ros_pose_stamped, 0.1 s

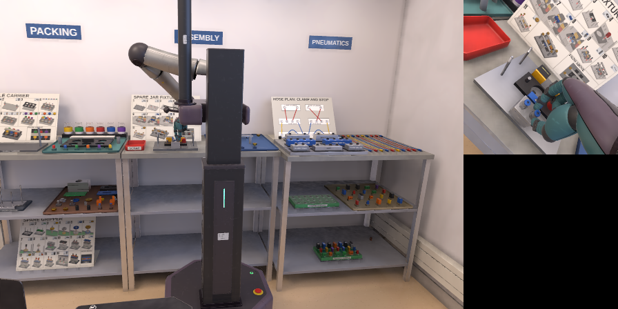R 391 182 71, 3 1 -100, 96 27 3, 5, tips 15 33 124, 22 61 125, 6 45 62, -10 43 56, -22 41 51. Base. Camera -1489 186 472, 96 -15 -25, -15 -99 3
pose: {position: {x: 0.3915, y: 0.1817, z: 0.0712}, orientation: {x: 0.606, y: 0.795, z: 0.012, w: 0.009}}
gripper: {position: 0.0050}
thumb: {thumb_x: 0.0152, thumb_y: 0.0327, thumb_z: 0.1235}
index: {index_x: 0.0218, index_y: 0.0606, index_z: 0.1255}
middle: {middle_x: 0.0061, middle_y: 0.0449, middle_z: 0.0624}
ring: {ring_x: -0.0102, ring_y: 0.0435, ring_z: 0.0562}
little: {little_x: -0.0217, little_y: 0.0413, little_z: 0.0510}
base: {forward: 0.0000, left: 0.0000, turn_left: 0.000}

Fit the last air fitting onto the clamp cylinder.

pose: {position: {x: 0.3911, y: 0.1828, z: 0.0916}, orientation: {x: 0.606, y: 0.795, z: 0.011, w: 0.009}}
gripper: {position: 0.0138}
thumb: {thumb_x: 0.0152, thumb_y: 0.0267, thumb_z: 0.1245}
index: {index_x: 0.0178, index_y: 0.0666, index_z: 0.1255}
middle: {middle_x: 0.0061, middle_y: 0.0439, middle_z: 0.0684}
ring: {ring_x: -0.0102, ring_y: 0.0425, ring_z: 0.0592}
little: {little_x: -0.0216, little_y: 0.0403, little_z: 0.0540}
